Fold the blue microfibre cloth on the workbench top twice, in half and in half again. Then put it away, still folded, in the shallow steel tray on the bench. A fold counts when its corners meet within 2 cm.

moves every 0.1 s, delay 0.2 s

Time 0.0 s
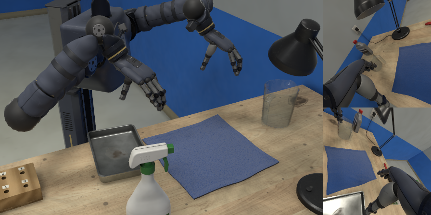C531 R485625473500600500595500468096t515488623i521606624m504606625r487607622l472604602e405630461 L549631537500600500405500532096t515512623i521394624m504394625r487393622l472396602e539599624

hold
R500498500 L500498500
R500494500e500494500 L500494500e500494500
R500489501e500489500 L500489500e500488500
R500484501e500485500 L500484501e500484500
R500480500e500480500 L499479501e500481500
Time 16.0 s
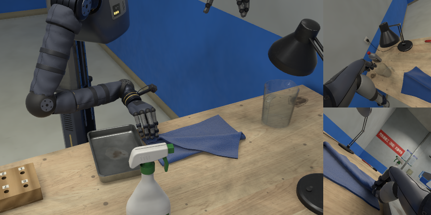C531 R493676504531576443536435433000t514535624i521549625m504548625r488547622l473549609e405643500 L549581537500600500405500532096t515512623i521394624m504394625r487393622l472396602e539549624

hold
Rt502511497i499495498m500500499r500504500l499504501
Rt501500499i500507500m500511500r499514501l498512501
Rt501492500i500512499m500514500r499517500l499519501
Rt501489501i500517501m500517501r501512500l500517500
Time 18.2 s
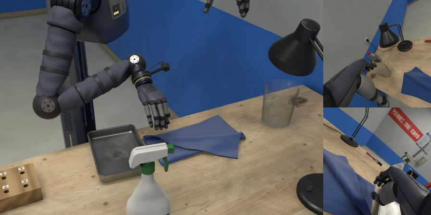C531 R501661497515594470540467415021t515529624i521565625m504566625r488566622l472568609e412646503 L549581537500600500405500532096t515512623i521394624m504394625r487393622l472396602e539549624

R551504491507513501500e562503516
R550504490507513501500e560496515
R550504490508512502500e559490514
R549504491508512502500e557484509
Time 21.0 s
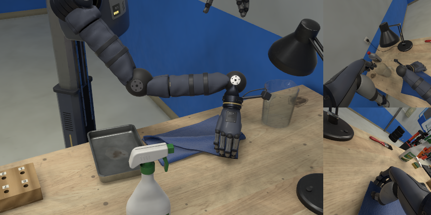C531 R555680486500600498477498403020t515529624i521564626m504565626r488565622l472567609e481636521 L548581537500600500405500532096t515512623i521394624m504394625r487393622l472396602e539549624

Rt500505500i500494500m500495500r500494500l501494500
Rt501506500i500494500m500495500r500494500l500494500
Rt501502500i500493500m500495500r500495500l500494500
Ri500493499m500495500r500494500l500494500
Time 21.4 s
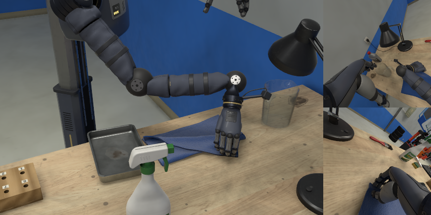C531 R555680487500600498477498403010t514532625i521557626m504559625r488557622l473559609e481636521 L548581538500600500405500532096t515512623i521394624m504394625r487393622l472396602e539549624

Ri500493498m500495500r500494500l500494500
Rm500495500r500495500
Rm500495500
Rt501505499i500499500m500499500
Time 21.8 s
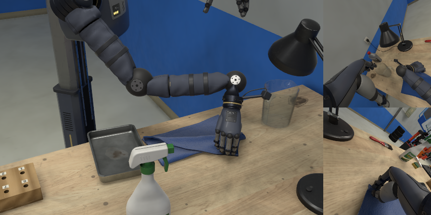C531 R555680487500600498477498403003t515533625i521550626m504553626r488550622l472551610e481636521 L548581537500600500405500532096t515512623i521394624m504394625r487393622l472396602e539549624

Rt501512497i499496499m500499499
Rt502518494i499492497m500497497
Rt502522493i499490496m500495497
hold
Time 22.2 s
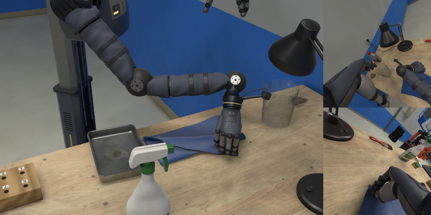C531 R555680487500600498477498403001t514534625i521549625m504550626r488547622l472549610e481636521 L548581537500600500405500532096t515512623i521394624m504394625r487393622l472396602e539549624

hold
Ri498490496
Rt503520493m501494498
R498504500
R499497503497500501500
R501488506494500502500i498489496
R502480509493500502500t503521493
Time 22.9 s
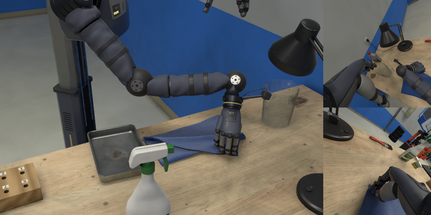C531 R555680487500600498477498403000t514536625i522549625m504550626r488547622l472549610e481636521 L548581537500600500405500532096t515512623i521394624m504394625r487393622l472396602e539549624

R502477510492500502500
R501485507
Rm500494497
hold
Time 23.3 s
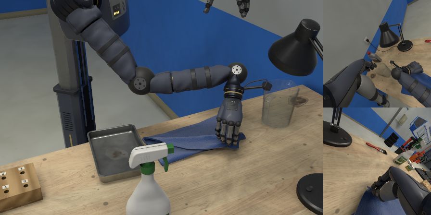C531 R556673490497599487477487404000t514536625i523548625m504550626r488547622l472549610e482635523 L549581537500600500405500532096t515512623i521394624m504394625r487393622l472396602e539549624

hold
hold
hold
R496493507497497500500
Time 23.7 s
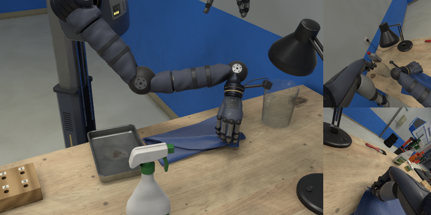C531 R556672490497599487477486404000t514537625i523547625m504550626r488547622l472549610e483635524 L549581537500600500405500532096t515512623i521394624m504394625r487393622l472396602e539549624

R493486513494493500500
R490482518492490499500
R488480521490488499500e481513495
R488480524490488499500
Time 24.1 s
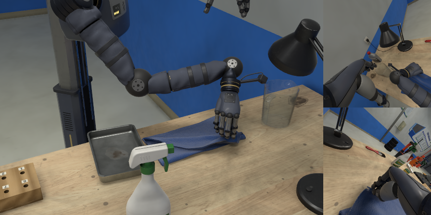C531 R554667494498598480484480403000t514537625i523548625m504550626r488547622l472549610e480637524 L549581537500600500405500532096t515512623i521394624m504394625r487393622l472396602e539549624

R489483525490488499500
R491491525490487499500
R493500526489487499500
R494509527489487499500
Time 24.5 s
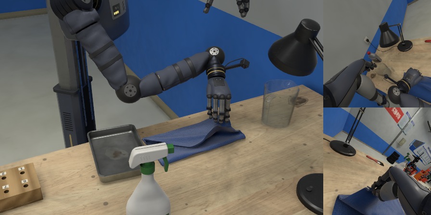C531 R549659504506594465502465406000t514537625i523548625m504550626r488547622l472549610e472643522 L549581537500600500405500532096t515512623i521394624m504394625r487393622l472396602e539549624

R495515528490487498500
R497517528490487498500
R499517529490487499500
R501518532490487499500e494504504
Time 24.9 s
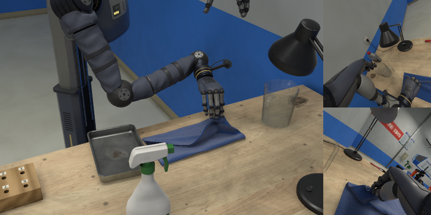C531 R547663516516587453519450415000t515537625i524548625m504550626r488547622l472549610e464647523 L549581537500600500405500532096t515512623i521394624m504394625r487393622l472396602e539549624

R502519534490488499500
R504518532492491499500
R505516530496494499500
R504512524498497500500
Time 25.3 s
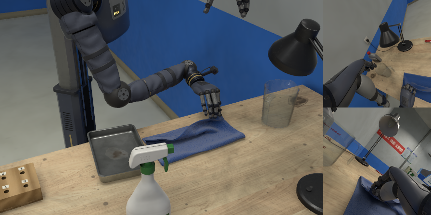C531 R548671529527578444533438429000t515537625i524548625m504550626r488547622l472549610e461649526 L549581537500600500405500532096t515512623i521394624m504394625r487393622l472396602e539549624

R503509518
R502505510
R500501503501499500500
hold
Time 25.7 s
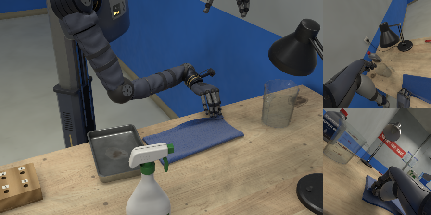C531 R550676538529576442535435433000t515537625i524548625m504550626r488547622l472549610e463650534 L549581537500600500405500532096t515512623i521394624m504394625r487393622l472396602e539549624

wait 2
Rt502519493i496492496m501495497r500501500l500501500
Rt501509497i498500500m500503499r499507500l500505500
Rt501496499i499512501m500512500r500513501l499513501
Rt502489500i500516501m500513500r500515500l500519500
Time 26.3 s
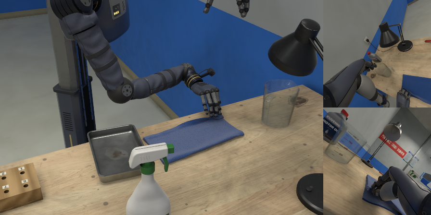C531 R550676539530577443536436432000t514537625i523548625m504550626r488547622l472549609e463650534 L549581537500600500405500532096t515512623i521394624m504394625r487393622l472396602e539549624

Rt502487500i499518500m500514500
Rt500491500i499512499m500508500r500508499l501508499
Rt500497500i500505500r500506500l501503499
Rr500504500
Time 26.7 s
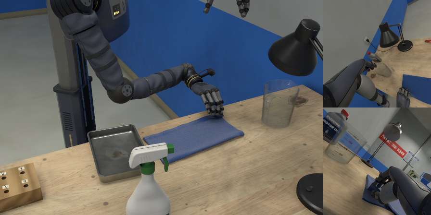C531 R550676539530577443536436432019t515529624i521563626m504563626r488562622l472567610e463650534 L549581537500600500405500532096t515512623i521394624m504394625r487393622l472396602e539549624

Ri500499500l500501500
R500500500
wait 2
R494495511
R489488520502500501500
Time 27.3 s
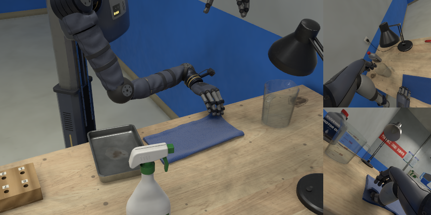C531 R550676539530577443536436432026t515526624i521567625m504567626r487568622l472570609e463650534 L549581537500600500405500532096t515512623i521394624m504394625r487393622l472396602e539549624

R492478516507499504500
R497472506511497507500e503498493
R501480497510492508500
R504491491507487507500
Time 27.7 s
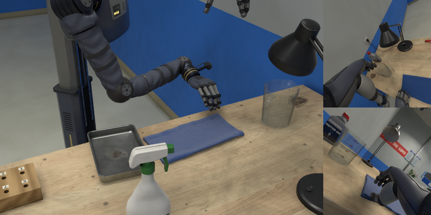C531 R547671545528580447538440429026t515526624i521567625m504567626r487568622l472570609e462650536 L549581537500600500405500532096t515512623i521394624m504394625r487393622l472396602e539549624

R504496489505484506500
R504497489504483506500
R504497490504483506500
R505497490504484506500
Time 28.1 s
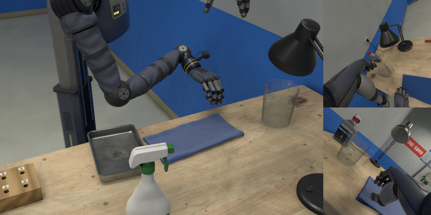C531 R548665543526589462556454431026t515526624i521567625m504567626r487568622l472570609e461650527 L549581537500600500405500532096t515512623i521394624m504394625r487393622l472396602e539549624

R506498490504484506500e495493472
R506498490505483506500e496491471
R505497490505483506500e496490472
R505496489504484506500
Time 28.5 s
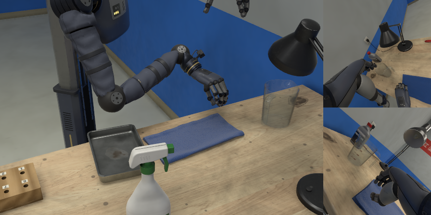C531 R550664539526593474576464446026t515526624i521567625m504567626r487568622l472570609e458648515 L549581537500600500405500532096t515512623i521394624m504394625r487393622l472396602e539549624

R505497489504484506500
R505498490505484506500
R506498490505483506500
R506499490504483506500
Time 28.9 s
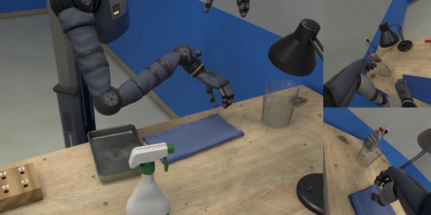C531 R553663535521597487591475466026t515526624i521567625m504567626r487568622l472570609e456643503 L549581537500600500405500532096t515512623i521394624m504394625r487393622l472396602e539549624

R505501491503483505500
R503504493502483505500
R503506495500483504500
R503507496500482503500
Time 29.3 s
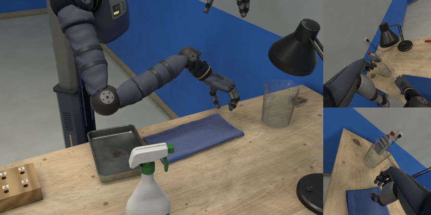C531 R555663531514599497598485489026t515526624i521567625m504567626r487568622l472570609e456637494 L549581537500600500405500532096t515512623i521394624m504394625r487393622l472396602e539549624

R502509496500482503500
R503509495500483503500
R503508496499483504500
R503508496499483504500
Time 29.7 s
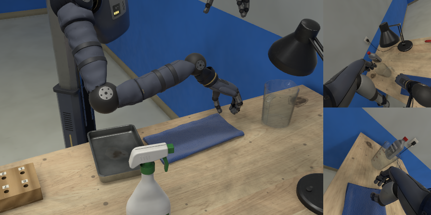C531 R556667529509600500598491517026t515526624i521567625m504567626r487568622l472570609e457631488 L549581537500600500405500532096t515512623i521394624m504394625r487393622l472396602e539549624

R503506496500485503500
R502505497500488502500
R501503498500493501500
hold
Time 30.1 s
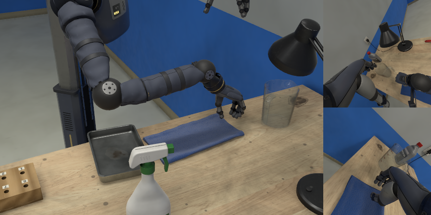C531 R557670527503600501591497541026t515526624i521567625m504567626r487568622l472570609e461627485 L549581537500600500405500532096t515512623i521394624m504394625r487393622l472396602e539549624

hold
R497508504500498500500
R494516506500495500500
R495518505500496500500
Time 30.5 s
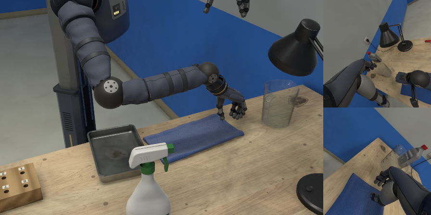C531 R557671527502600501589498546026t515526624i521567625m504567626r487568622l472570609e462626485 L549581537500600500405500532096t515512623i521394624m504394625r487393622l472396602e539549624

R498516503500498500500
R499513501
R499510500
R499506501
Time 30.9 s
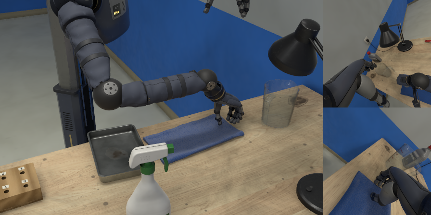C531 R556678529502600501586498551026t515526624i521567625m504567626r487568622l472570609e461628486 L549581537500600500405500532096t515512623i521394624m504394625r487393622l472396602e539549624

hold
hold
R500504500t501500500
Rt501504500i500496500m500495500r500496500l500496500
